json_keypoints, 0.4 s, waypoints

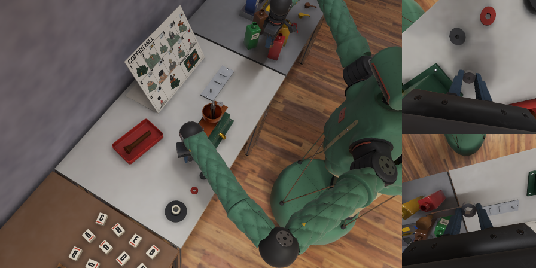R 509 -303 241, 0 0 -100, 38 93 0, 33. L 777 236 49, 0 0 -100, 92 39 0, 26. Camera 691 897 1384, 4 -51 -86, -99 -15 4
{"right": {"points": [508.7, -303.1, 361.5, 498.6, -327.7, 241.5, 518.7, -278.1, 241.5]}, "left": {"points": [776.9, 235.5, 169.3, 798.5, 244.5, 49.3, 756.0, 226.6, 49.2]}}

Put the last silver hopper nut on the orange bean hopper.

{"right": {"points": [508.9, -302.8, 362.1, 504.9, -312.3, 242.1, 512.6, -293.4, 242.1]}, "left": {"points": [769.5, 215.2, 292.8, 778.9, 219.3, 172.8, 760.5, 211.6, 172.8]}}
